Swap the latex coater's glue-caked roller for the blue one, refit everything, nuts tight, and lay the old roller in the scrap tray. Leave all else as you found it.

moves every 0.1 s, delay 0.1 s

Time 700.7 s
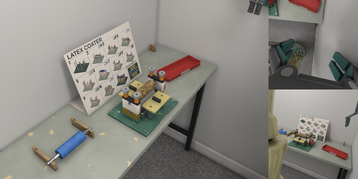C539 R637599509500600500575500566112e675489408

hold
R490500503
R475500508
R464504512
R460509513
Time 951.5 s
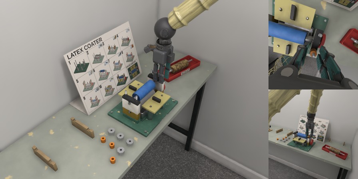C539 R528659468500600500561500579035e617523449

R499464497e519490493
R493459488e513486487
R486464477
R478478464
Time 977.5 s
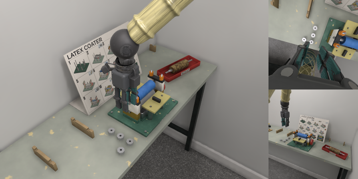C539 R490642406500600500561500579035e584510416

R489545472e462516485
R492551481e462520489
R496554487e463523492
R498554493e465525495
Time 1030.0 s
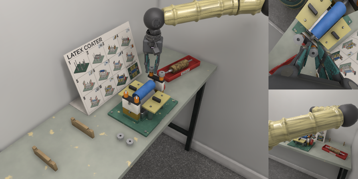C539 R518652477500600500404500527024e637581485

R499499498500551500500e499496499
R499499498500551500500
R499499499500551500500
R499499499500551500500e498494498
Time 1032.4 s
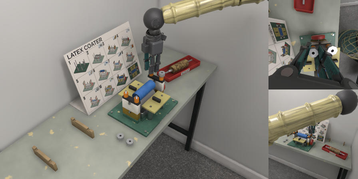C539 R517653477500600500550500413024e634566480

R500499499500494500510
R500499499501476500500
R500499499501459500500e502508503
R500500499500451500500
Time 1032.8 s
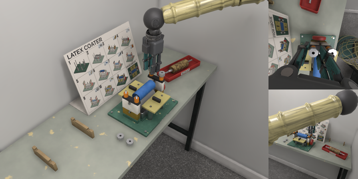C539 R517653477500600500563500422034e634567480

R500500500500449500500e502510504
R500499500500449500500
R500499499500449500500e501509503
R500499499500449500500
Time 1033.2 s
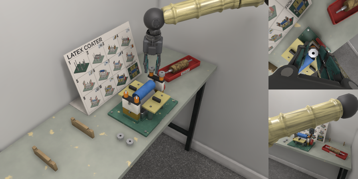C539 R517653477500600500599500486034e635571482

R500500499500449500500e501509503
R500500499500449499500
R500500499500449499500e499507502
R499499499500449500500
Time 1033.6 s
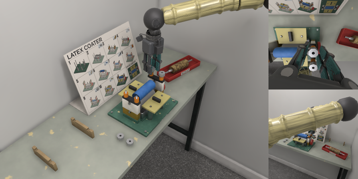C539 R517653477500600500575500566034e636574483

R500500499500450500500e501507502
R500499499500450500500
R500499499500449500500e501507502
R500499499500449500500
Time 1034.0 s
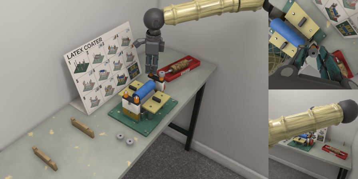C539 R517652477500600500509500600034e636577483

R500500500500449500500e500507502
R500499500500449500500
R500500499500449500500
R500500499500449500500e501507502
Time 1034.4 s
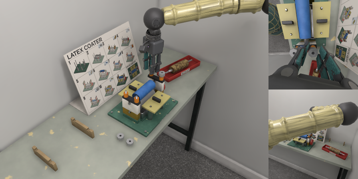C539 R517652477500600500437500578034e637579484

R500499499500449500500
R500500500500449499500
R500499499500449500500e499504501
R500499498500449500500
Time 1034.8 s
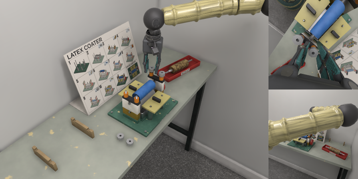C539 R517653477500600500401500512034e637581485

R500500499500450500500
R499499500500450500500e500505501
R499499499500449500500
R500500499500449500500
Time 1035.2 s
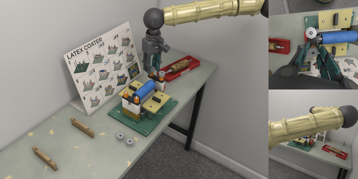C539 R517652477500600500419500441034e637583485

R501500499500449500500e500504501
R501500499500459500500
R500499499500479500500
R500499500500494500500
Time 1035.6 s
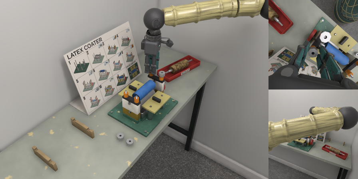C539 R517653477500600500472500404034e637584486

hold
hold
R500499499500502500466
R500499499500506500500
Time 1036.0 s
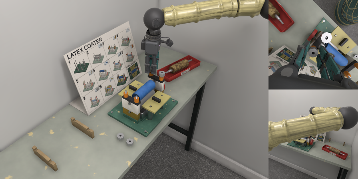C539 R517653477500600500474500403034e637584486

R500500499500523500500
R500500499500541500500e500500500
R500500499500550500500
R500500499500551500500
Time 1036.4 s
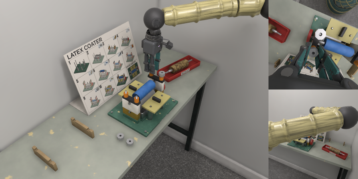C539 R517652477500600500436500423024e637584485

R500500499500551500500e499496499
R500500499500551500500
R500500499500551500500e499497499
R499500499500551500500
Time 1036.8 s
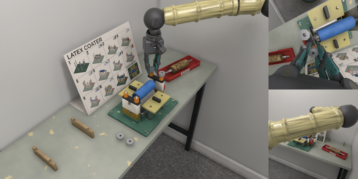C539 R517653477500600500402500480024e637582485

R499500499500551500500e499496499
R500500499501551500500
R499500498500551500500e499496499
R499500499500551500500
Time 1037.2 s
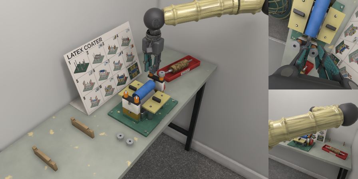C539 R517653477500600500421500561024e637580484

R499500499500551500500e498496499
R499500499500551500500
R499500499500551500500e498497499
R499500499500551500500
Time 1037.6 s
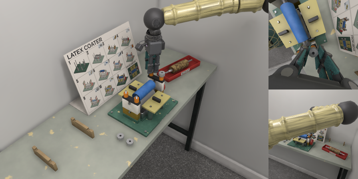C539 R517653477500600500485500599024e636578484

R499500499500551500500
R499500499501550500500e498494498
R499500498501551500500
R499500499500551500500e498494498
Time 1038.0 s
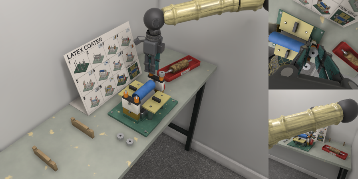C539 R517653477500600500558500582024e636576483

R499500499500551500500
R499500499501551500500e499494498
R499500499501551500500
R499500499500551500500e498493498
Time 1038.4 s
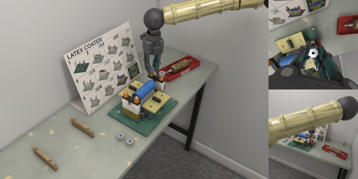C539 R517653477500600500596500528024e636573482

R499500499500551500500
R499500499500551500500e498492497
R500500499500551500500
R500500499501551500500e498492497
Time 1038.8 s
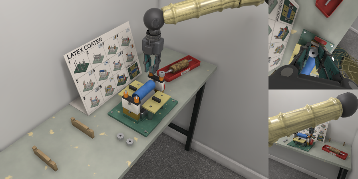C539 R517653477500600500589500454024e635569481

R500500499501541500500
R499499499500521500500
hold
hold
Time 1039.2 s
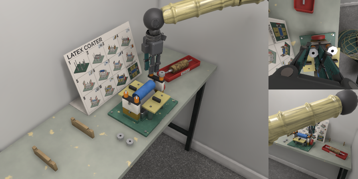C539 R517653477500600500550500413024e634566480

R500499499500498500515
R500499499500494500509
R500499499500477500500
R500499499500458500500e502511504
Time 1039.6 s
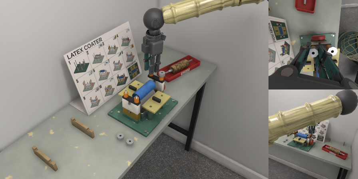C539 R517653477500600500553500415024e634566480

R500499499500450500500
R499499499500449500500
R500499499500449500500e502509503
R500500499500449500500
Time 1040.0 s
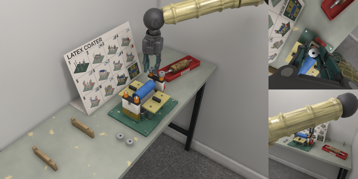C539 R517653477500600500597500476033e635570481

R501501500500449500500e502509503
R500499499500449500500
R500500499500449499500e500508503
R499499499500449500500
